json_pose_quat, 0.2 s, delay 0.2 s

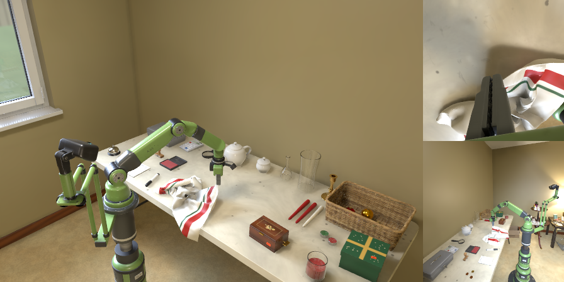R 460 247 103, 1 0 -100, -10 -99 0, 2. Camera 363 -1301 1153, 3 89 -45, 100 -4 0
{"arm": {"position": [0.460, 0.247, 0.103], "rotation": [0.000, 0.999, -0.052, 0.005], "gripper": 0.002}}

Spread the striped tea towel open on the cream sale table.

{"arm": {"position": [0.446, 0.247, 0.152], "rotation": [0.001, 0.996, -0.094, 0.000], "gripper": 0.003}}
